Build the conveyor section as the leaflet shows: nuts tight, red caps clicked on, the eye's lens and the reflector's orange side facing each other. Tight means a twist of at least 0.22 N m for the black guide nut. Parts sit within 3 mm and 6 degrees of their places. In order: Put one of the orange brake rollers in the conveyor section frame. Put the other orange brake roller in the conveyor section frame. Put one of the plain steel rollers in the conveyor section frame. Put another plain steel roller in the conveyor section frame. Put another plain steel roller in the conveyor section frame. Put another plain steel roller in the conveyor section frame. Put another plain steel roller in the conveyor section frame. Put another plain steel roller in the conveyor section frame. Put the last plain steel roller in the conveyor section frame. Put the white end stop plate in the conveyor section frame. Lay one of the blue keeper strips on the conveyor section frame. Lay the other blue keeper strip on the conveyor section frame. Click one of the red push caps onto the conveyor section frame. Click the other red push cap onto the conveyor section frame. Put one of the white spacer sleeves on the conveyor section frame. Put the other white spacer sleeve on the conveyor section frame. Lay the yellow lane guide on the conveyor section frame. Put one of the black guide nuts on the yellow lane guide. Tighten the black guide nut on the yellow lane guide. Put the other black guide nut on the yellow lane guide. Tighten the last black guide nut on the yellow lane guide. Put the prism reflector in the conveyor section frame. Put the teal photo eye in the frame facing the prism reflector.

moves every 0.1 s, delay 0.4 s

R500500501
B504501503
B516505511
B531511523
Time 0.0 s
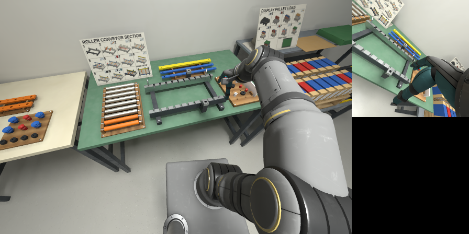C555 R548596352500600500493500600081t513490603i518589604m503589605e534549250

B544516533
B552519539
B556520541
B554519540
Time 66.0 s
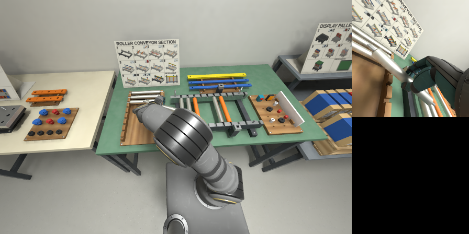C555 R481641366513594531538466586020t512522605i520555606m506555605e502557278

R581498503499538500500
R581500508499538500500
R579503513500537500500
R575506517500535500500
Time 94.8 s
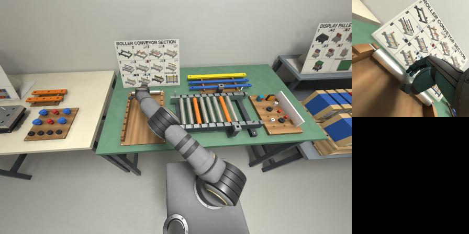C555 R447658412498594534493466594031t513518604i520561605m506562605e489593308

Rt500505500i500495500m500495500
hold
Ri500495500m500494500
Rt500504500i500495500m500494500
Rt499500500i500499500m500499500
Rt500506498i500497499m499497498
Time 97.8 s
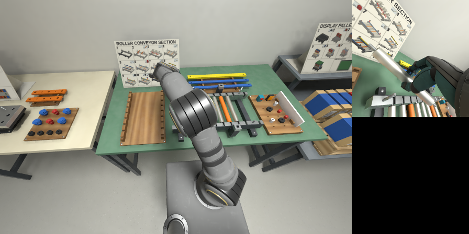C555 R501624397510598519548479585020t513523604i520556605m505556605e508559293

R581505478496525504500
R581507478497525504500
R580509478497525505500
R580512479497525505500
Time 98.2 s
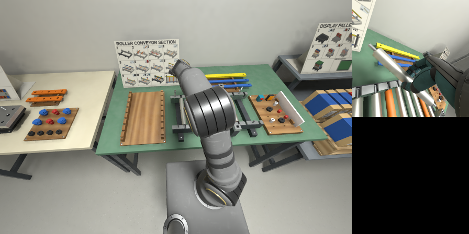C555 R528623389511599511571485569020t513523604i520556605m505556605e515555291

R579516479497525505500
R578520479498524504500
R574526480498523504500
R569532481499521504500
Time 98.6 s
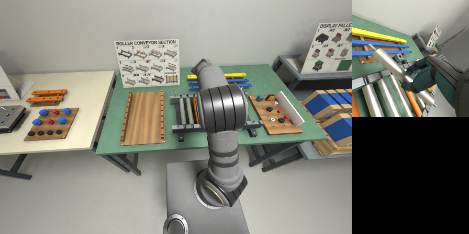C555 R554626382508600505588491546020t513523604i520556605m505556605e520554292

R556535485499517504500
R538534489500512502500
R520526494
R508515497
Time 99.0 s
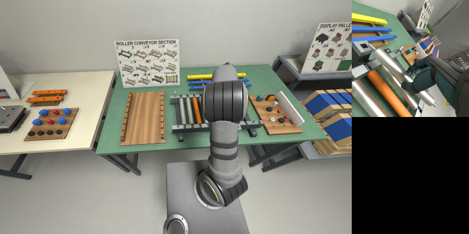C555 R579633375503600500598497520020t513523604i520556605m505556605e525556299

hold
R501501500
hold
hold
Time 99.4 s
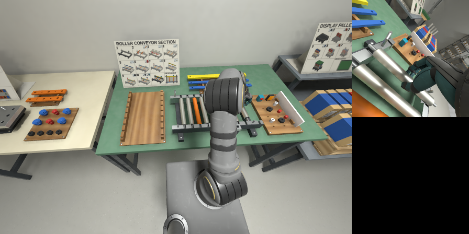C555 R592644371500600500600500507020t513523604i520556605m505556605e528561307

R500506500
R500512500501500501500
R500517500
R500516500
R500511500t501513497i499493498m500495499
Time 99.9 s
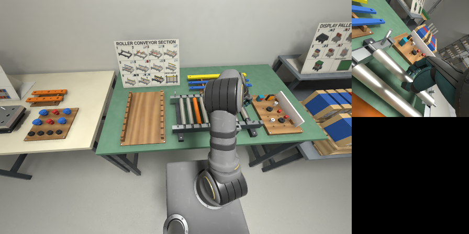C555 R592645371500600500600500507020t513523604i520556605m505556605e528562308

hold
hold
R500500500
hold
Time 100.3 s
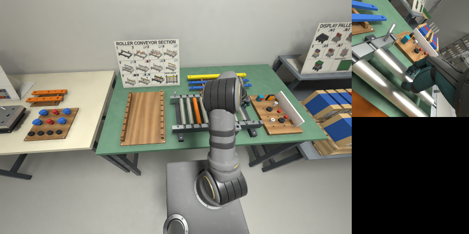C555 R592650371499600501600500507020t513523604i520556605m505556605e528563310

hold
R500500500t501506498i500496499m500497499
Rt500499500i500499500m500499500
Ri500501500m500501500
Rt500499500i500502500m500502500
Rt500498500i500502500m500503500
Ri500502500
Rt500498500
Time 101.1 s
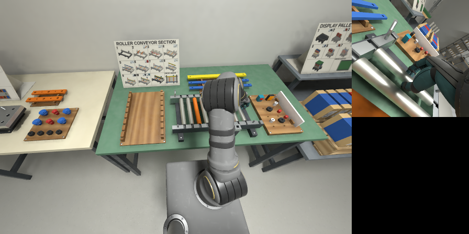C555 R592651371499600501600501507021t513523604i520556605m506557606e528564311

hold
R500495500
R500486500t500499500
R498476493500500501500
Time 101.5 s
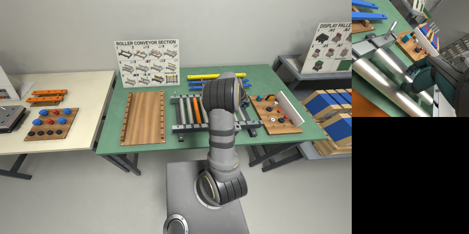C555 R592651371499600501600501507026t513521604i520559606m506559606e528564311

R493471481499500504500
R489475471499500507500
R487485467498500509500
R490495473499500507500
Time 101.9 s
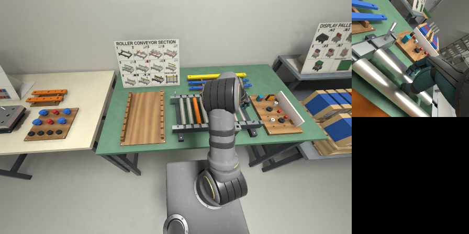C555 R592650371499600501600501507028t513520604i520559606m506560606e528563310

hold
R498500494499500502500
R499500499
hold
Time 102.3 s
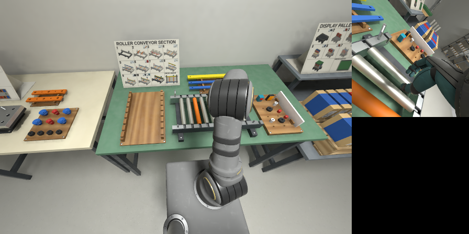C555 R589641364493600500600507507028t513519604i520559606m506560606e529556300

hold
hold
B501494500
B502484500
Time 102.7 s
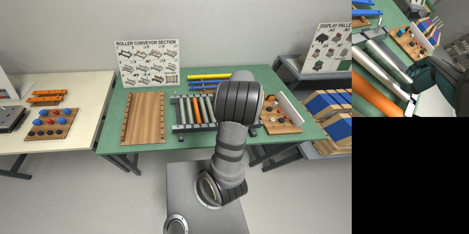C555 R587641360490599500599510507028t513519604i520559606m506560606e530554297

B503472500
B503462500
B504452499
B505444499
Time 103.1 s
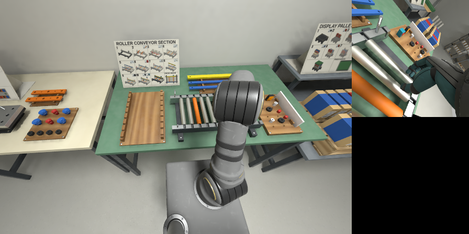C555 R587641360490599499599510507028t513519604i520559606m506560606e531554297

B507437499
B507433500
B507430500
B507430500
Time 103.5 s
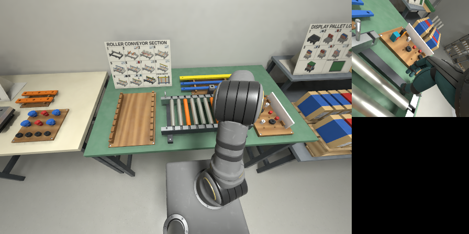C555 R587641360490599499599510507028t513519604i520559606m506560606e528554296

B507432499
B506436499
B505441499
B505449500
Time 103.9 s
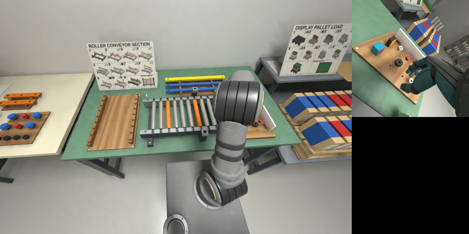C555 R587641359490599499599510507028t513519604i520559606m506560606e527554296

B504459500
B503470500
B502481500
hold
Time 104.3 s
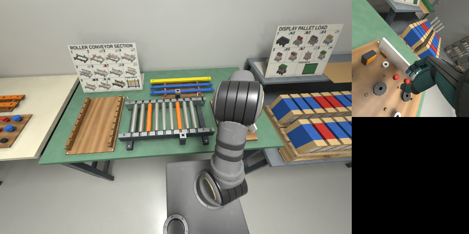C555 R587641359489599499599511507028t513519604i520559606m506560606e530554297

hold
hold
hold
hold
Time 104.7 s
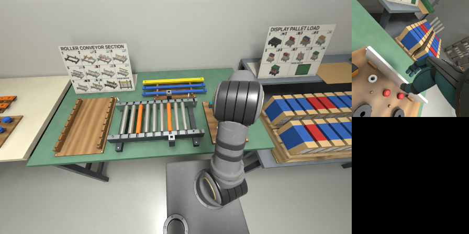C555 R587641359489599499599511507028t513519604i520559606m506560606e530554297

R504505502i500499500m500498499
R506511503500500499500t500505499i500497499m499496498
R506516503t500502500i500498500m500498500
R504518502t500503500i500498500m500498500
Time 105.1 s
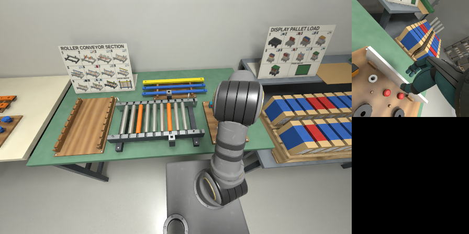C555 R587641359490599499599511507028t513519604i520559606m506560606e530554297

R502518501t501507499i500496500m500497500
R501516500t500499500i500501500m500501500
R500511500i500501500m500501500
hold
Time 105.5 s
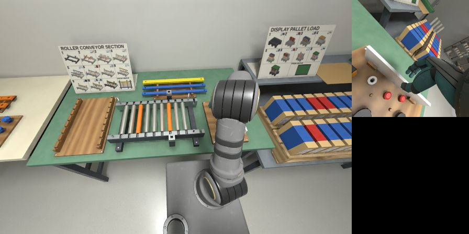C555 R588645360490600499599510507023t513522604i520557605m505557605e530555299

hold
hold
hold
Rt499503501i499497500m498497500
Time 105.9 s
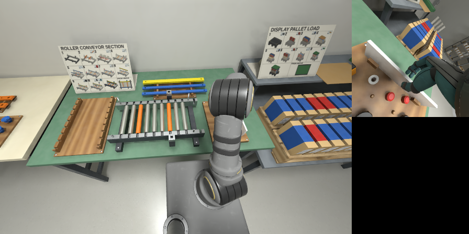C555 R589650360490600499599510507022t513522604i520557605m506557605e530557302

Rt500505500i499494498m498494497
Rt500506500i499494498
Rt501508499i499494498m499494497
Rt501507499i499495498m500495498
Rt501507499i499495499m500495499
Rt501507499i500496499m500496499
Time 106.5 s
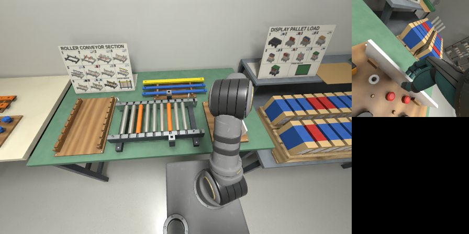C555 R589650360490600499599510507017t512524605i519553604m504553604e530558303

Rt501507499m500496499
Rt500509498i500496499m500495498
Rt500511497
hold
Rm501496498
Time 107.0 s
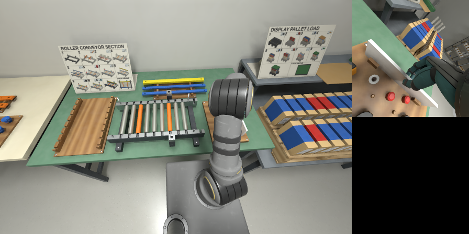C555 R589650360490600499599510507005t513530604i518548603m503548602e530558303

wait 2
R501492500
R501483500
R501475501
R498472501
R487469500
R472468499
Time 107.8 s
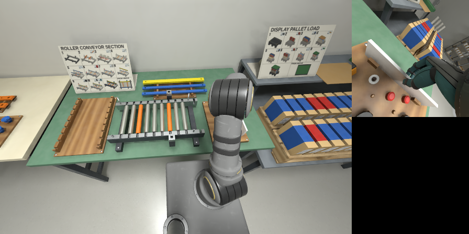C555 R589650360490600499599510507004t513531605i518548603m504547602e530557302

R453470499
R438474498
R428479498
R424483498
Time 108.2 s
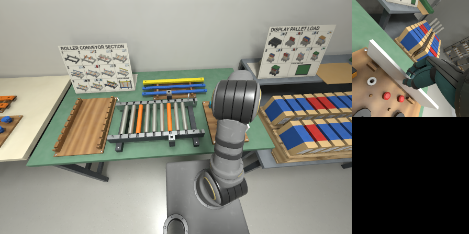C555 R588641360490600499599510507004t513532605i518548603m504547602e530554297

R423488498
R422492498499500501500
R424499498
R430505498
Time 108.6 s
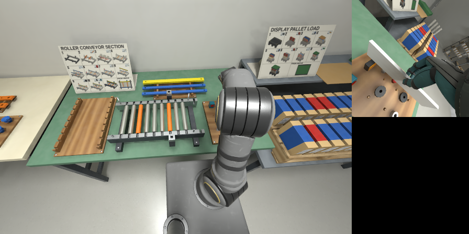C555 R570632360491600500599509507004t513532605i518548603m504547602e529550287

R446512498500500501500
R464516499
R482513499
hold
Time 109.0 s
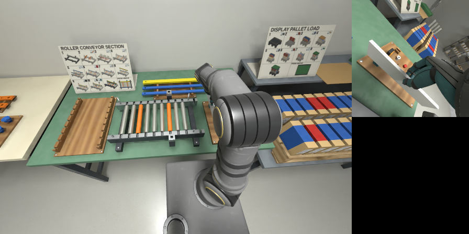C555 R544629359490600499599510507004t513532605i518548603m504547602e527549283

hold
hold
hold
R501500501500499501500
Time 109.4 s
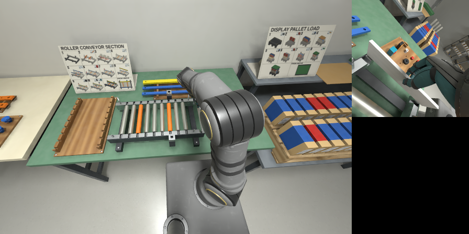C555 R530633359490599500599510507004t513532605i518548603m504547602e522551284

R501501501501498502500
R501503500502498503500
R501505500502498502500
R501506500
R500507501501499501500
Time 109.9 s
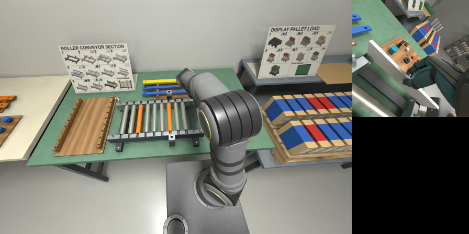C555 R529634359489599500599511507004t513532605i518548603m504547602e522551285

R500507500
R501507500
R501507500
R501507500
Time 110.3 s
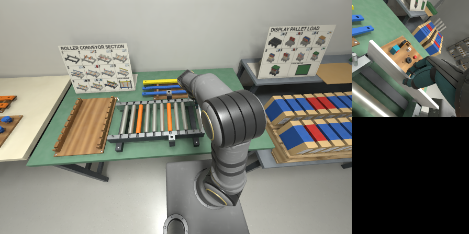C555 R529635359487599501599513510004t513532605i518548603m504547602e522550284

R500507500
R500507500
R501507500
R501507500
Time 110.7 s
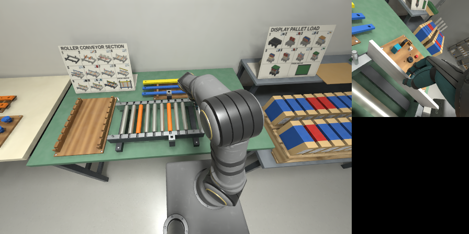C555 R529637359486599502599513510004t513532605i518548603m504547602e522551285

R501507501
R500507501
R501507500
hold
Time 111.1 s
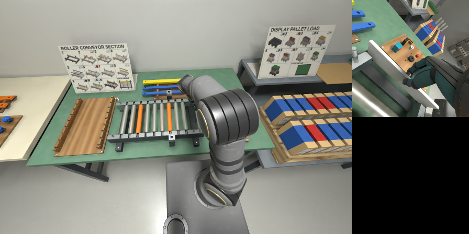C555 R529640359486599502599513510004t513532605i518548603m504547602e521551285

R501502500
hold
hold
hold
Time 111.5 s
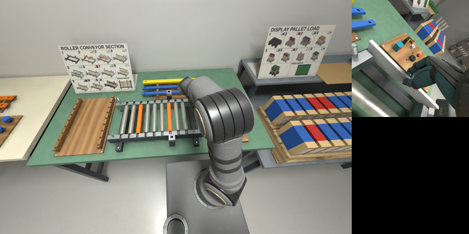C555 R529643359486599502599513510004t513532605i518548603m504547602e520552287

Rt500506498i500498499m500497499
Rt500501500i500499500m500499500
Rt500499500i500501500m500501500
Rt500499500i500502500m500502500
Rt500498500i500502500m500503500
Rt500498500i500503500m500503500
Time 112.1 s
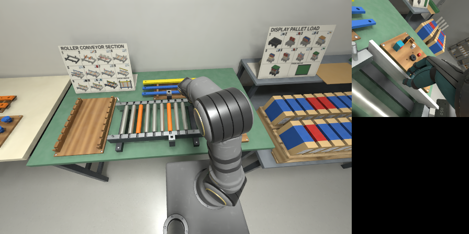C555 R529643359486599502599513510004t513531605i519548603m504548602e519552287

Rt500490499i500509501m500509501
Rt500489499i501510501m501510502
Ri501508501m501508502
Ri501503501m501503502
Rm501501501
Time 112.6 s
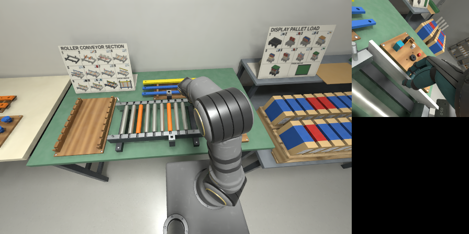C555 R529643359486599502599513510009t513529605i519551604m504550602e520552287

hold
R501497500
R501488500
R500478500i500501500
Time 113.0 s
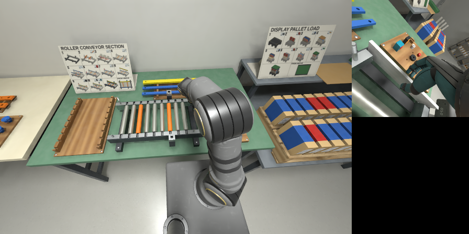C555 R529643359486599502599513510029t513518604i520560605m505560604e520552287

R500472501
R500474501
R501482501
hold
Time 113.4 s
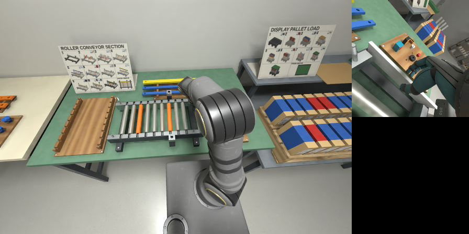C555 R529642359486599502599513510030t513518604i520560605m505560605e520552286

hold
hold
Rt500499501i500501500m500502501
Rt500493501i500507500m500508501
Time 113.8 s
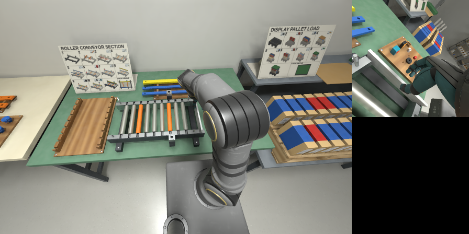C555 R529634359486599502599514510030t513518604i520561605m505560605e523550283

Rt500488500i500512500m500513500
Rt500483500i500516500m500517500
Rt500482500i500518500m500518500
Rt500482499i500515500m500518500
hold
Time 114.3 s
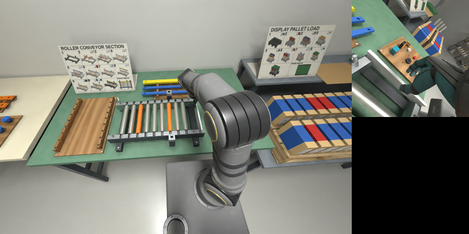C555 R529633359486599502599513510034t513516605i520563605m506562606e524550283

Ri500505498
hold
Rt500505501i500500499m500499500
R498492504500496500500t500511501i500495500m500493500
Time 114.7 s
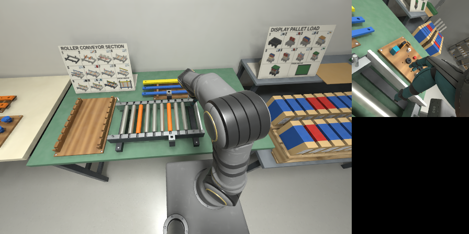C555 R529633359486599502599513510080t513493604i520586605m506586606e524550283

R494483510500492499500t500515501i500490500m500488500
R488479521500484499500t500513500m500489500
R482482531500476498500t500511500m500489500
R478489539500469497500t500512500i500495499m500488500
R474496543501465497500t500507500i500491500m500488500
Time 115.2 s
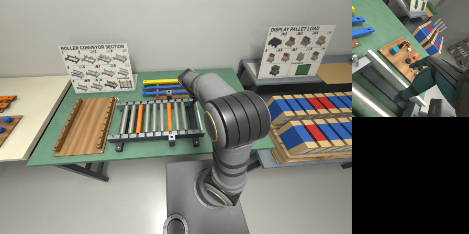C555 R529633359486599501599513511078t513495604i520583606m506588606e524550283

R474501544501464497500t500506500i500490500m500488500
R473505545502463498500t500504500i500490500m500494500
R474508545502463498500i500495500m500495500
R473511545502463498500t500501499i500498499m500498499
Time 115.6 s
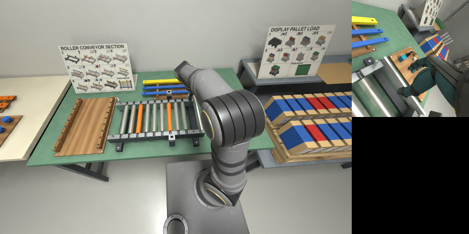C555 R524627367488599498594511533051t513510605i520574606m506573606e522551285

R473514544503464498500t500505499i500497499m500496499
R473517545503464498500t500501500i500499500m500499500
R474520545504464499500
R474523544504463499500m500501500
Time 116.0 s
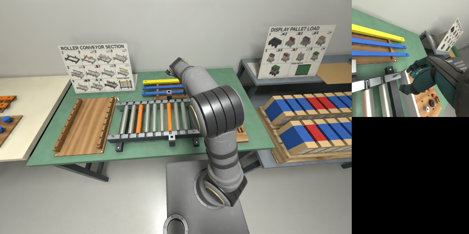C555 R516628380493600495576509565035t513516605i520563606m506563606e517554291

R475529543504464500500m500501500
R476534541504466500500
R482536532503474501500
R489534522503482501500
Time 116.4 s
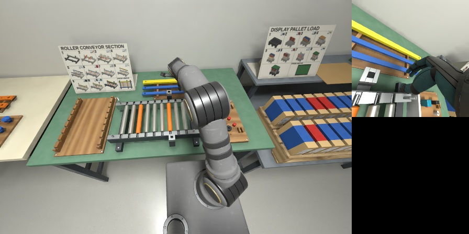C555 R506633396498600495538505592030t513518604i520561605m506560605e516560301

R495524511
R498513505501496501500
hold
hold
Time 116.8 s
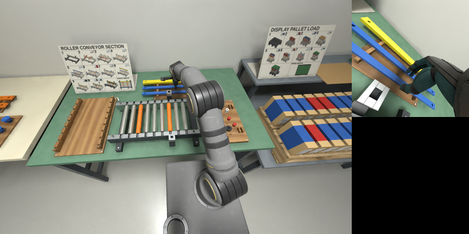C555 R498644410501600498501502600031t513518604i520561606m506561605e519569313

hold
R501506499500500500500
R502512499
R502517499
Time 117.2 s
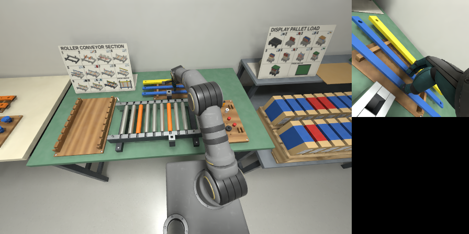C555 R496650413500600500493500600031t513518604i520561606m506561605e520573317

R502518500500500499500
R501517500
R501515500
R501510500
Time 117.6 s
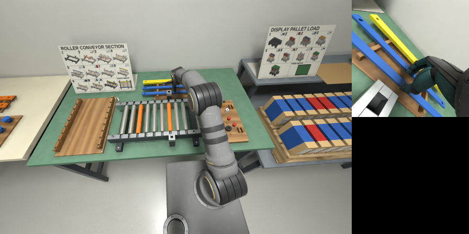C555 R496652413500600500493500600031t513518604i520561606m506561605e520573317

R501505500
hold
hold
hold
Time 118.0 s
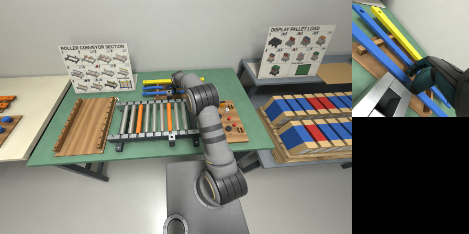C555 R497657413501600500493500600031t513518604i520561606m506561605e519576318

Rt500506500i498496500m498497500
Ri499497500m498496500
Rt500507500i500494499m498494498
Rt500507500i500494499m499494498
Rt501507500i500494499m500494498
